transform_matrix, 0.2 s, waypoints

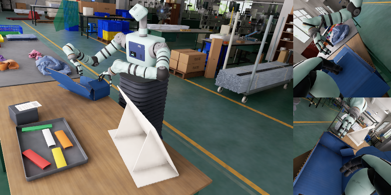R 504 -196 918, -9 13 -99, 15 98 11, 60, tips 13 3 104, 18 75 105, 3 75 105. L 443 54 912, 3 -17 -99, -21 96 -17, 81, tips 12 11 103, 18 -87 105, 4 -90 105. Base. Camera 1300 1231 1462, -68 -61 -40, -70 71 10
right matrix: -0.985 0.150 -0.090 0.504 0.138 0.982 0.126 -0.196 0.107 0.111 -0.988 0.918; gripper: 0.060; thumb: 0.013 0.003 0.104; index: 0.018 0.075 0.105; middle: 0.003 0.075 0.105
left matrix: -0.977 -0.209 0.031 0.443 -0.211 0.963 -0.169 0.054 0.005 -0.171 -0.985 0.912; gripper: 0.081; thumb: 0.012 0.011 0.103; index: 0.018 -0.087 0.105; middle: 0.004 -0.090 0.105
base: 0.000 0.000 0.000

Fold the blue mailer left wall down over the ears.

right matrix: -0.981 -0.116 -0.156 0.540 -0.137 0.982 0.129 -0.200 0.138 0.148 -0.979 0.903
left matrix: -0.978 -0.209 0.029 0.442 -0.211 0.963 -0.167 0.054 0.007 -0.169 -0.986 0.912; index: 0.018 -0.089 0.104; middle: 0.003 -0.089 0.105
base: -0.001 0.000 0.000
